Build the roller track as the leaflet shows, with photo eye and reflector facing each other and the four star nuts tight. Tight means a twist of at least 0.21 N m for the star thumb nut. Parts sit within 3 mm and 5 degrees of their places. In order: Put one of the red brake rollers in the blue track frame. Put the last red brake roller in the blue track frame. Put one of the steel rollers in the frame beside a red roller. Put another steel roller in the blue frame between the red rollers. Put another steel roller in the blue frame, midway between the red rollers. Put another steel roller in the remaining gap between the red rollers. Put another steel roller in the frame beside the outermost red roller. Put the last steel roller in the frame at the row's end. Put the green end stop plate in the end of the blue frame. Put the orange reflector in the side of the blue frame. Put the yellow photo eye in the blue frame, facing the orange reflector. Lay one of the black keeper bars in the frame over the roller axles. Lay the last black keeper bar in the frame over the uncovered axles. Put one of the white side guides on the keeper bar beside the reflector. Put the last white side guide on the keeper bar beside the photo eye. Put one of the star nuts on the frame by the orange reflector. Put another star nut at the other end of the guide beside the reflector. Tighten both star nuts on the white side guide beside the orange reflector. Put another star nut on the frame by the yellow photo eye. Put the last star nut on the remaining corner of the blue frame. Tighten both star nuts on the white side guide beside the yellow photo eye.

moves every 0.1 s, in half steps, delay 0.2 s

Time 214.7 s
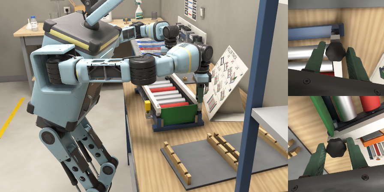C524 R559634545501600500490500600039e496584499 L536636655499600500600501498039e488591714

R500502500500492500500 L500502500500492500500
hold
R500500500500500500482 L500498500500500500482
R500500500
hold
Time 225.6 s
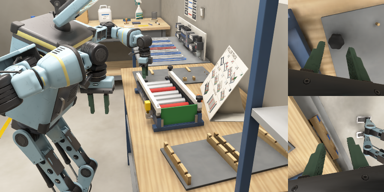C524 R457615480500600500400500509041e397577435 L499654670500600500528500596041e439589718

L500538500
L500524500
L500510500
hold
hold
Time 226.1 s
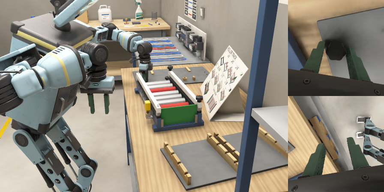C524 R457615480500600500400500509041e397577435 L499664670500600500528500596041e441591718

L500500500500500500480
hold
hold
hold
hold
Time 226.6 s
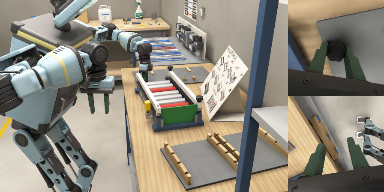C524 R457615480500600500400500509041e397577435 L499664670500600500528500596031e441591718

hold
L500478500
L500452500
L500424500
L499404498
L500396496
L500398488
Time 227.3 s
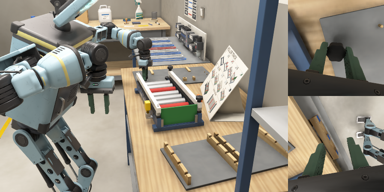C524 R457615480500600500400500509041e397577435 L499655670500600500528500596031e439590718

L504408466
L507422442
L508450418e572502470
L510476401
L511490394
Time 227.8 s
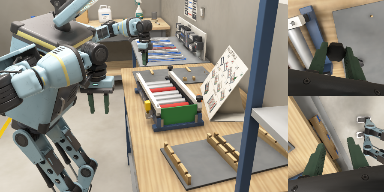C524 R457615480500600500400500509041e397577435 L500628663500600500528500596031e446588716

L511498394
L512502396
L511502394
L509500395e571500425
L509500395e564492422
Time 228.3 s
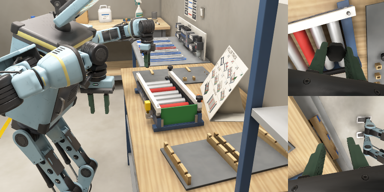C524 R457615480500600500400500509041e397577435 L502625635500600501528499596031e469590701

L511500394e558480418
L511500394e553480414
L511498394e547488411
L509500395e541496407
L509498395e533494407
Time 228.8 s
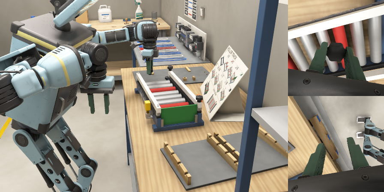C524 R457615480500600500400500509041e397577435 L505625606500600501528499596031e486587678

L509502395e527496403
L511500394e521496400
L512498396e513492399
L512500396e506492401
L512500396e499492398
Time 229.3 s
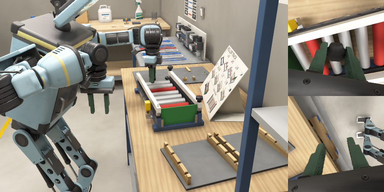C524 R457615480500600500400500509041e397577435 L508625576500600501528499596031e495586651

L509500395e492492397
L510502397e484492395
L510502401
L509508413
L506520444
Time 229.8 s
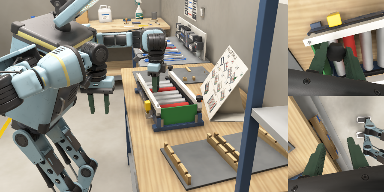C524 R457615480500600500400500509041e397577435 L510625548500600501528499596031e494583622

L504526477
L504518495
L503506501
hold
hold
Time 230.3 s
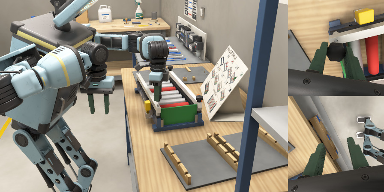C524 R457615480500600500400500509041e397577435 L511630535500600501528499596031e490585608

L498514501
L499526503
L501528502
L500522500
L499514498
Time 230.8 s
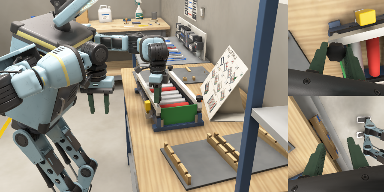C524 R457615480500600500400500509041e397577435 L511633535500600501528499596031e490587608

hold
hold
L500502500500500500510
L500502500500500500508
hold
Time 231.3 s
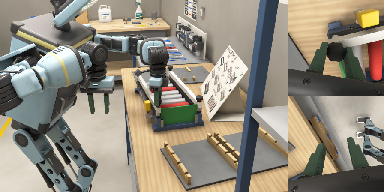C524 R457615480500600500400500509041e397577435 L511635535500600500528500596031e490588608

hold
hold
hold
R507502510500492500500 L500476500
R517504518500484500500 L502454508500496500500
R529506528500474500500 L508458544500486500503e515476544
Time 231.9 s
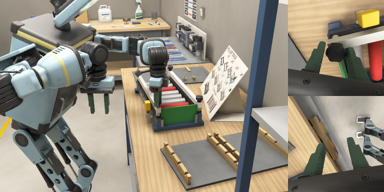C524 R457615480500600500400500509041e397577435 L511636535500600500528500596039e490588609

R535506535500468500500 L514478584500474500500e526490586
R538506541500466500500 L516492605500468500500e527502604
R541506542499464498500 L516498610498466501500e520506608
R540508540500464500500 L516502610501466502500e512508605
R537508539502464499500e551488522 L515500608501466502500e503506601
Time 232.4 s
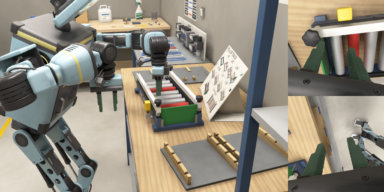C524 R465617488500600499401500485041e408575438 L514627550501600500512500599042e495585624

R537508539502464499500 L515500608501466502500e496506598
R540506540500464500500 L516498610500466500500e490504599
R540508540500464500500 L516502610501466502500e485506594
R540506540499464498500 L517502607501466502500e479506591
R539506538499464498500 L517500607500466500500e474504587
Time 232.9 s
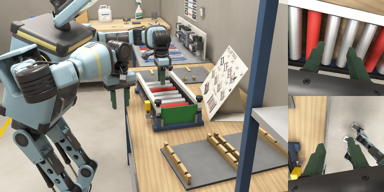C524 R476619499500600500412500452041e422573444 L518628580501600500479500598042e495586652

R539508538502464499500 L515500608500466500500e469502585
R537508539502464499500 L515500608501466502500e464502581
R537508539500464500500 L517500607501466502500e462502573
R540508540500464500500 L517500607500466500500e459500570
R540508540500464500500 L515500608502466499500
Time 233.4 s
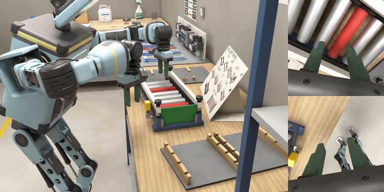C524 R486621510500600500434500425041e435573452 L523628610500600500449500586042e487587677

R537506539499464498500 L515500608502466499500
R537506539499464498500 L517500607500466500500
R540508540500464500500 L515500608500466500500
R540508540500464500500 L516500610501466502500
R539508538502466499500 L517500607501466502500
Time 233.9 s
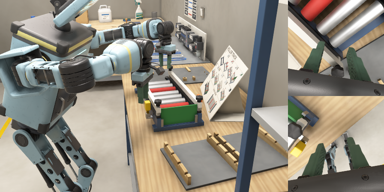C524 R497623521500600499464499407041e446574463 L527628639500600500424500565042e475588694

R539508538502466499500 L517502607500466500500e464492533
R536506537500466500500 L514508606502466499500
R533506535499468498500 L515518603502468499500
R525504525499478498500 L515544590500472500500
R515504515500486500500 L511570571500476500500
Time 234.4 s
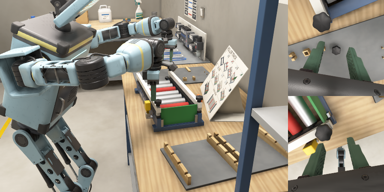C524 R508625531499600500497500400041e456576475 L532629669499600500407499536042e465588704

R507502505 L506586545502486499500
L503588521502494499500
L501570506
L501546502
L500522500
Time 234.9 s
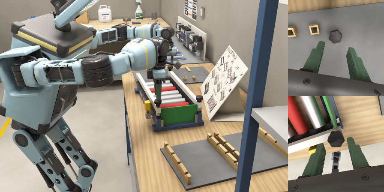C524 R512625535500600499509500400041e458577480 L534647685499600500402499519042e461593708

hold
hold
L499512498
L501526497
L500540500
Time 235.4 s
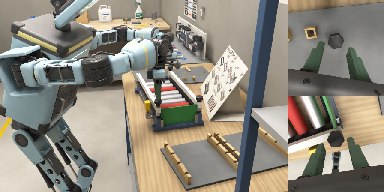C524 R511625535500600500509500400041e458577480 L534653686500600500402499519042e461594707

L500544500
L500538500e503502496
L500524500
L502510499
hold
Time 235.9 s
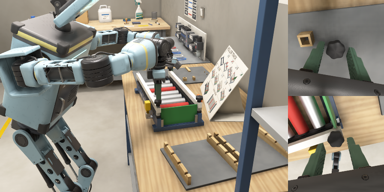C524 R511625535500600499509499400041e458577480 L534663685499600500402499519042e461596707

hold
L498498501500500500479
L498500501
L500500500
hold
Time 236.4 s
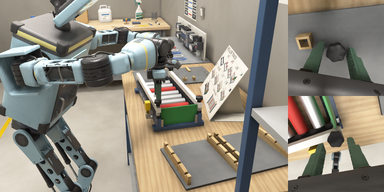C524 R511625535500600500509500400041e458576480 L534664685499600500402499519038e461596706

hold
hold
R500500500500460500500 L500478500
R500500500500420500500 L500450500
R500500500500408500500 L500420500
R500500500500408500500 L499402498
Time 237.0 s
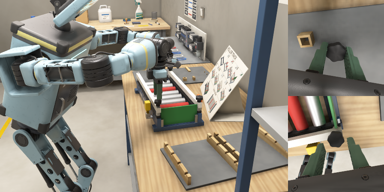C524 R512625535500600499530499404041e458577480 L535661685500600500402499519031e461596707

R500500500500406500500 L495394496500496500500
R500500500500406500500 L492396493500490500500
R500500500500408500500 L480412484500478500500
R500500500500408500500 L469434472500468500500
R500500500500406500500e500498500 L464458467499464503500
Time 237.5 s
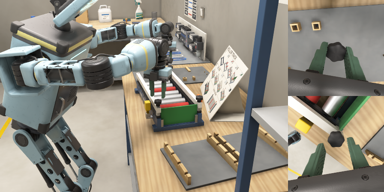C524 R512625535500600499593499462041e458578480 L533634684500600500401500513031e460590708

R500500500500410500500 L464474467499464503500
R500500500500432500500 L465488469500462500500
R500500500501458502500 L464494467500462500500
R500500500500480500500 L463498465498464501500
L464500467498462501500
